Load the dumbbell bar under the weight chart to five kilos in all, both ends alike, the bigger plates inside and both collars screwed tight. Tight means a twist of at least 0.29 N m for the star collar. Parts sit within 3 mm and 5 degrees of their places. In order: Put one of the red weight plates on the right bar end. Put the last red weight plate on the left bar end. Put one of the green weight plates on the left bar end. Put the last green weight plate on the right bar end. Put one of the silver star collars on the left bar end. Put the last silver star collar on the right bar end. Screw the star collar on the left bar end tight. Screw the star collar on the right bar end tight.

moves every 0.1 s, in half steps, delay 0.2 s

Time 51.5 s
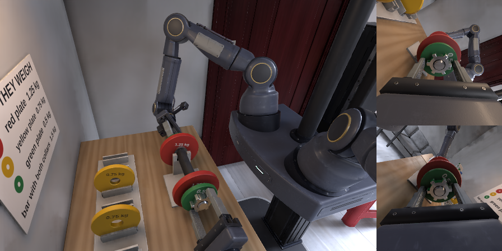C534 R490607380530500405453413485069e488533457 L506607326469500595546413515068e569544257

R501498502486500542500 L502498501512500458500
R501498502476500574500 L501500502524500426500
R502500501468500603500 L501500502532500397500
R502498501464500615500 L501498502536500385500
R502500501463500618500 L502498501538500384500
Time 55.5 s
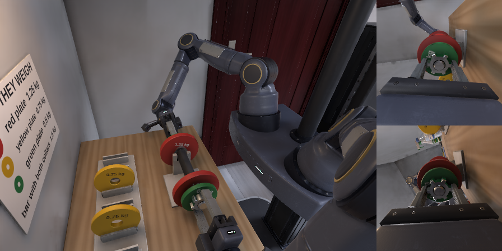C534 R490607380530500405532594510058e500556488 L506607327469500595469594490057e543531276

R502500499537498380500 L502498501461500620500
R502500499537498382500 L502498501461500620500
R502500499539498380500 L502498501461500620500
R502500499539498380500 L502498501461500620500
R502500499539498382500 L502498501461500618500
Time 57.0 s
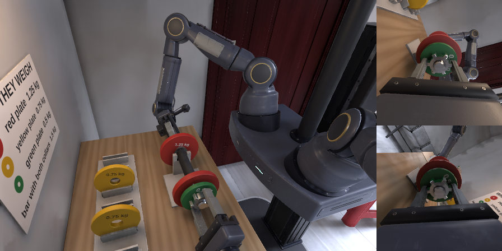C534 R490607379530500405457411486058e488533458 L506607327470499595543411513057e567543258

R502500501498500499500
hold
hold
R502498501500500500500
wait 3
R502500501499500502514 L502498501498498499514
R502500501498500501511 L502498501498498499511
hold
L500500500499500498500
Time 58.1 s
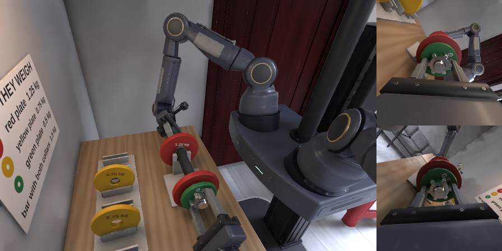C534 R490607379530500405452413485058e488533456 L506607328470500595548413515057e569544257

hold
R502498501499500502500 L502500501
hold
R502498501498500506500 L502498501501500496500
R502500501494500521500 L502498501506500479500
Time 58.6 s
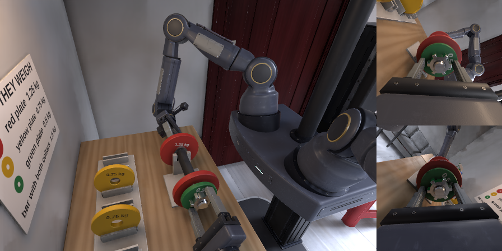C534 R490607379530500405453413485069e487533456 L506607327470500595547413515068e568544257

R502500501486500542500 L502498501514500458500
R502498501476500574500 L501500502524500426500
R502498501468500603500 L501500502532500397500
R501498502463500618500 L502498501536500383500
R501500502463500620500 L502498501537498380500
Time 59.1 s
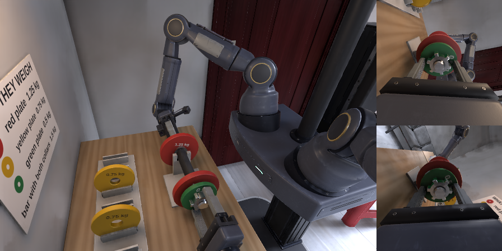C534 R490607379530500405480402494069e488534459 L506607327470500595520402506068e566542259

R501498502463500620500 L502498501537500380500
R502498501461500620500 L501498502539500382500
R502498501461500620500 L500498500539500380500
R502500501463500618500 L502500501537500382500
R502498501463500620500e518534547 L502500501537500380500
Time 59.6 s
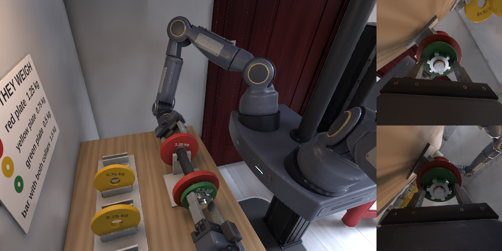C534 R490607379530500405574437524069e490538468 L506607327470500595426437477068e557536265

R502498501463500620500 L501498502537500380500
R501498502463500618500 L501498502537500382500
R502498501463500620500 L502498501537498382500
R502500501461500618500 L502500501537498382500
R502500501464500617500 L502498501538500384500
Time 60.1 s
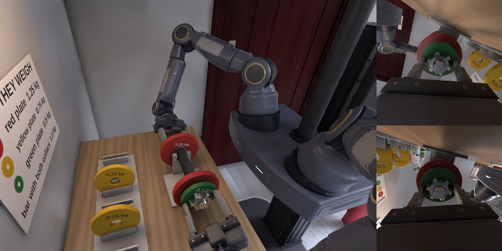C534 R490607379530500405587541528069e495546480 L506606327470500595413542473068e548532271

R502498501463500618500 L502500501539500382500
R502498501463500620500 L502500501537500380500
R502498501463500618500 L502498501537500382500e471496529
R502498501466500609500 L502498501535500389500
R502498501476500574500 L500500500524500426500
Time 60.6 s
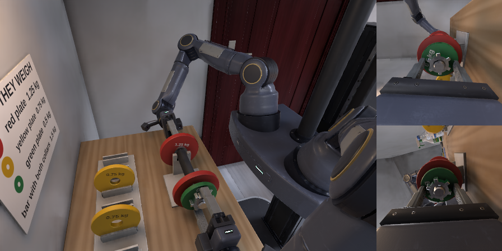C534 R490607379530500405503600501069e501558489 L506607327470500595497600499068e542531277

L502500501
L502498501501500496500
L502498501
R502498501500500500500
hold
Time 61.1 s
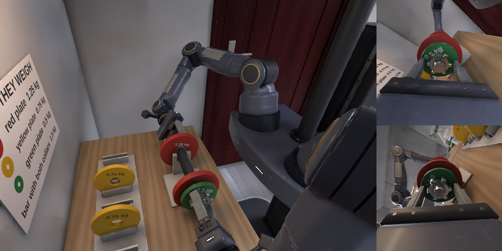C534 R490607379530500405453587485069e505566493 L506607327470500595548587515068e538530280

hold
R502500501500500500460 L502498501500500500460
R502500501500500500460 L502498501500500500460
R502500501501500498460 L502500501499500502460
L502500499
R502498499500500500460
R502498499500500500490 L502498499500500500460
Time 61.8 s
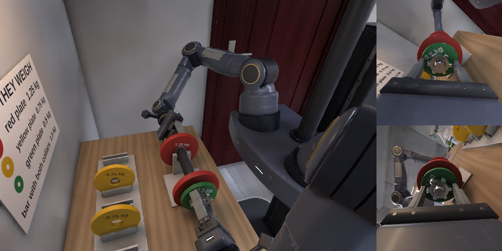C534 R490607379530500405453587485058e505566493 L506607328470500595547587515068e538530280

R502498499501500498490 L502498499499500502490
R502498499502500494490 L502498499498500506490
R502498499508500481500 L502498501494500521490
R502498499514500458500 L502498501488500542500
R502500499524500426500 L502498501476500574500
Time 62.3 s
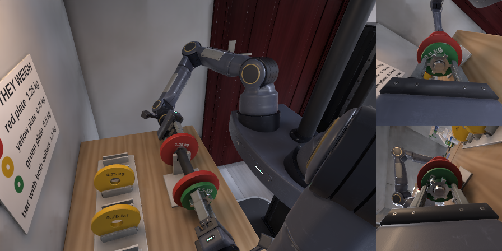C534 R490607379530500405455588485058e505565493 L506607328470500595546588514057e538530280

R502500499532500397500 L502498501468500603500
R502500499536500383500 L502498501464500617500
R502500499538498378500 L502498501463500620500
R502500499537498380500 L502498501463500618500
R502500499538500378500 L502498501462500622500e523510478
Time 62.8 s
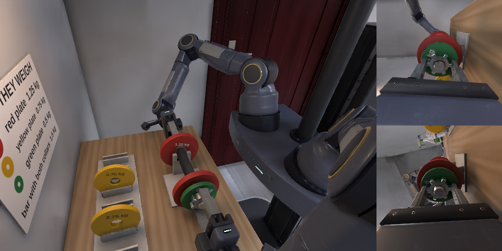C534 R490607379530500405521597507058e500555488 L506607328470500595479597493057e543531276

R502500499539500380500e479462458 L502500501462500622500
R502502499537500380500 L502500501463500620500
R502502499537500380500 L502500501463500620500
R502502499537500380500 L500500500463500618500
R502502499539500380500 L500500500461500620500
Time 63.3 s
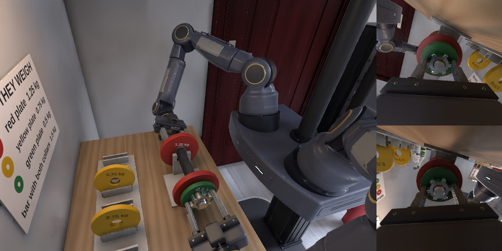C534 R490606379530500405593523529058e494544477 L506607328469500595407523470057e550533270

R502502499539498382500 L500500500461500620500
R504502499537498382500 L500500500461500618500
R504502499537498380500 L500500500461500620500
R504502499537498382500 L500500500461500618500
R504500499537498382500 L500500500461500618500
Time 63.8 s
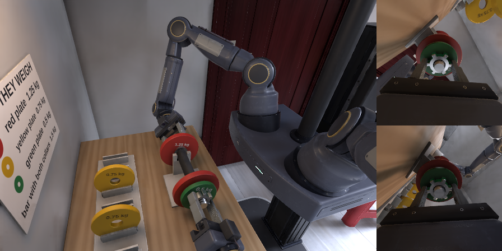C534 R490606379530500405561423519058e490537466 L506607328470500595439423480057e558537264

R504500499537498382500 L500500500461500618500e533520480
R504500499535500387500 L500498500463500612500
R504500499521500429500 L500498500477500570500
R504500499508500471500 L500498500490498528500
hold
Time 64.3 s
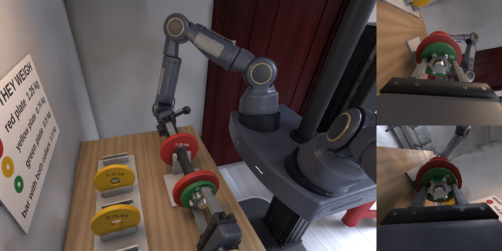C534 R490607378530500405464407488058e487533456 L506607328470500595536407511057e567543258

hold
R504500501498500499514 L500498500500498500514
R504500501498500499511 L500498500500498500511
hold
R504500501499500502500
R502498501 L502500501501500498500
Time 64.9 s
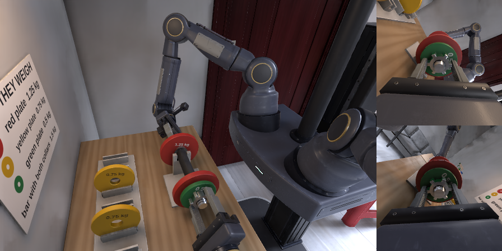C534 R490607378530500405452413485058e487532455 L506607328470500595548413515063e568544257

hold
R502498501498500501500
R502498501496500505500 L502498501501500496500
R502498501494500521500 L502498501506500479500
R502500501488500542500 L502498501512500458500
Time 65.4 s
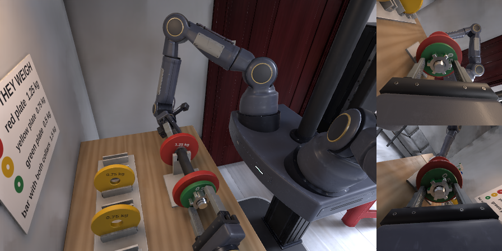C534 R490607378530500405453413485069e487533455 L506607328470500595547413515068e568544257

R501500502476500574500e504512528 L503500503524500426500
R501500502468500603500 L503498503532500399500
R501498502464500617500 L501498502536500383500
R502498501463500618500 L502498501537500382500
R500498500463500620500 L502500501539500380500
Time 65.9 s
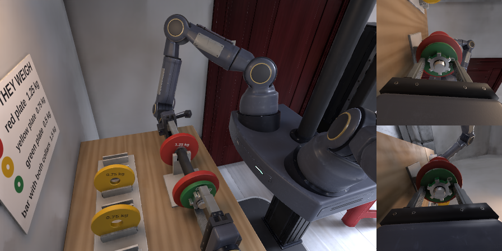C534 R490607378530500405501400500069e488535460 L506607328469500595499400500068e563540260

R502498501463500620500 L502500501539500382500
R502500501463500620500 L501498502539500382500
R502500501463500618500e514532544 L501498502537500382500
R502500501463500620500 L500498500537500380500
R501498502463500620500 L502498501537500380500
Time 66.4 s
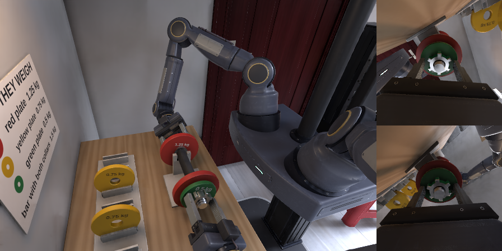C534 R490607378530500405585456527069e491539469 L506607328470500595415455473068e554535266

R502498501463500620500 L502498501539500380500
R502498501463498618500 L501500502538500384500
R502498501463498618500 L502500501537500382500
R502498501464500617500 L502498501537500382500
R502500501461500620500e528556546 L502498501537500380500
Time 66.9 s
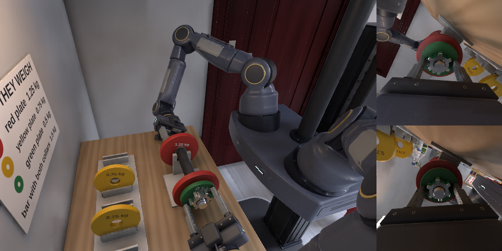C534 R490607378530500405576561524069e495548480 L506607328470500595424561476068e547532272

R502500501461500620500 L502500501537500382500e469496528
R501498502463500618500 L502498501537500382500
R502498501465500611500 L502498501535498389500
R502500501477500572500 L502500501523498428500
R500500500492500529500 L502500501510500472500
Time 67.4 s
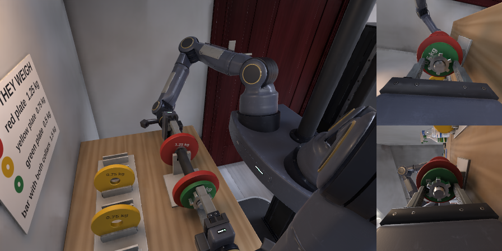C534 R490607378530500405483598494069e502561490 L506606328470500595517598505068e540530279

R502498501
L502500501500500500500
R502498501500500500460 L502498501500500500460
R502498501500500500460 L502498501499500502460
R502498499501500498460 L502498501499500502460
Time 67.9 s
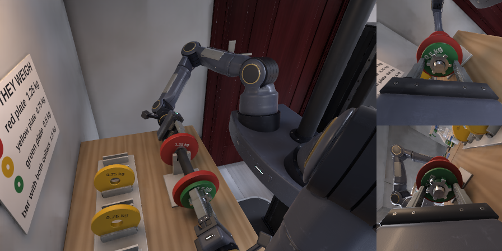C534 R490607378530500405452587485069e504565493 L506607328469500595548587515068e538530281

hold
R502498501501500498460
R502498501501500498490 L500500500499500502460
R502498501500500500490 L500498500499500502490
R502498501500500500490 L501498498499500502490
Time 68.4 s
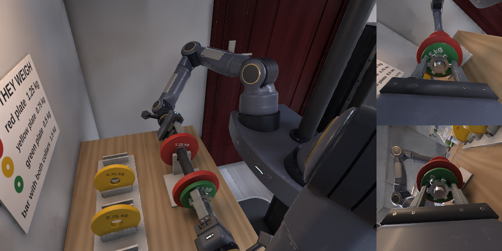C534 R490607378530500405453587485058e504565493 L506607329470500595547587515057e538530281

R502498501501500496500 L501498498499500504490
R502498501506500479500 L501498498494500521500
R502498499512500458500 L500498500485500544500
R502498499523500428500 L500498500476500574500
R502498499531500403500 L500498500468500601500
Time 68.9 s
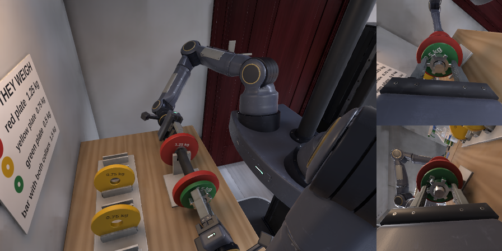C534 R490607378530500405462592488058e504564492 L506607329470500595538591512057e538530280

R502498499535500389500 L500498500462500614500
R502500499536500385500 L500498500461500618500
R502500499536500385500 L500498500461500618500e520504481
R502500499535500387500 L500498500461500618500
R502500499536500383500 L500498500461500620500
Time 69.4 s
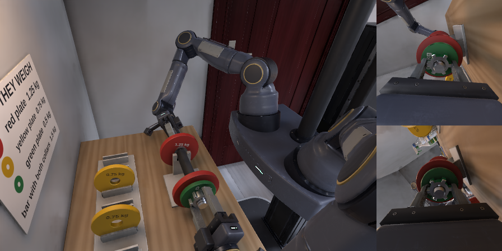C534 R490607378530500405547587515058e498553485 L506607329470500595452587485057e544531275

R502500499536500385500 L500498500461498618500
R502500499535500387500 L502498501464498617500
R502500499535500389500 L502498501464498615500
R502500499535498387500 L502498501464498615500
R502500499536498385500 L502498501464498617500
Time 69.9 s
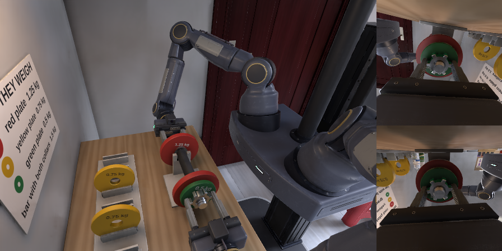C534 R490607378530500405595498530058e492543474 L506607329470500595405495470057e550533269

R502500499536498385500e488480463 L502498501463498618500
R504500499535498387500 L502498501464500617500
R504500499536498385500 L502498501464500617500
R504500499536498383500 L502498501463500618500
R504500499535498387500 L502498501464500617500e531522480
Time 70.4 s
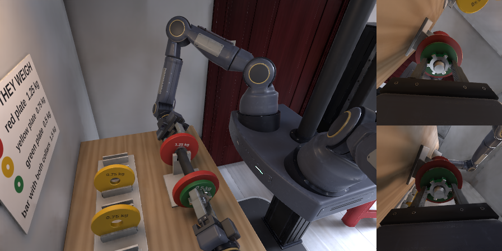C534 R490607377530500404546412514058e489537465 L505607329470500595459410487057e558537263

R504500499534498391500 L502498501465500613500
R504500501524498419500 L502498501474500582500
R504500501515498448500 L502498501483500551500
R504500501509498469500 L502500501492500529500
R504500501506498481500 L502500501494500519500
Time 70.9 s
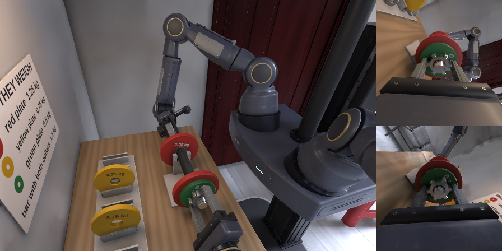C534 R490607377530500405463408488058e487533456 L505607329470500595543411514057e566543258

R502500501503500488500 L502500501496500513500
R502500501503500488500 L502500501497500512500
hold
hold
R502500501502500492533 L500500500497500510533
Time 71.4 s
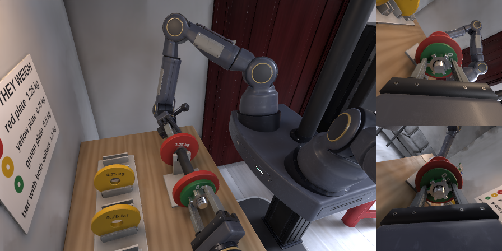C534 R490607377530500405453413485058e487533454 L505607329470500595552416516057e568544257

hold
hold
L502500499
hold
hold
hold
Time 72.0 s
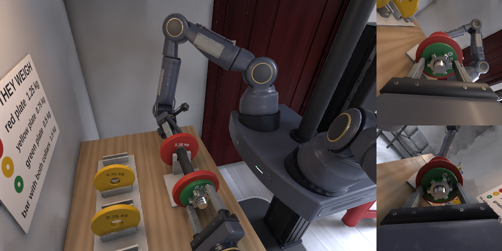C534 R490607377530500405450415484086e487533454 L505607329470500595555418517076e568545257

L501498502
R501498504 L502498499
R496498520 L508498481
R491494539 L515494463498500499500
R488474547507500504500 L517476457491500495500
R487454544517500507500 L514454458481500492500
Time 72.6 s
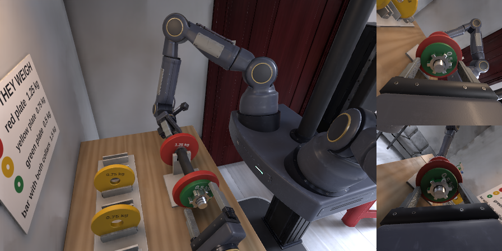C534 R490607379530500405450415484091e487532455 L506607328470499595556419517090e569544257

R490438535524500509500 L512438466475500493500
R493434529527500508500 L510432474475500493500
R495430524527500508500 L508430479475500493500
R496432520525498507500 L507432483475500493500
R495436517523498507500 L507436483477500493500
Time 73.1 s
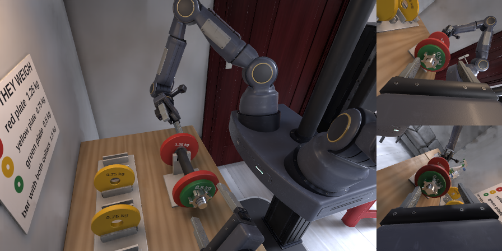C534 R487595388529516406454416471091e498514456 L509595318470516594551420530090e576525262

R495450515519500506500 L508448488481500494500
R499470510 L504470493
L502488499496500499500
R502500501500500500500 L500500500
R500500500
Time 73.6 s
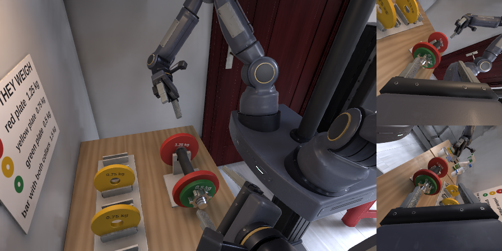C534 R486582392528534410459420456091e514498455 L510582314471534589547424545090e582506274

R502498501
hold
hold
hold
hold
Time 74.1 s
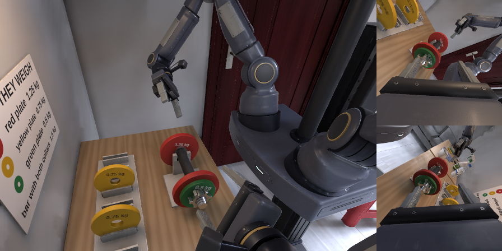C534 R486582392528534410459420456091e514498455 L510582314471534589547424545090e582506274

hold
hold
hold
hold
hold
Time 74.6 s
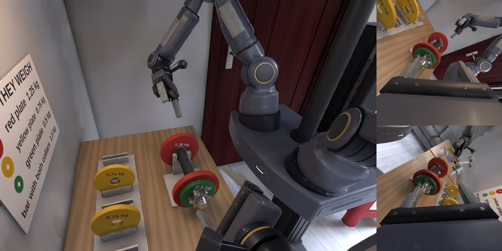C534 R486582392528534410459420456091e514498455 L510582314471534589547424544090e582506274

done
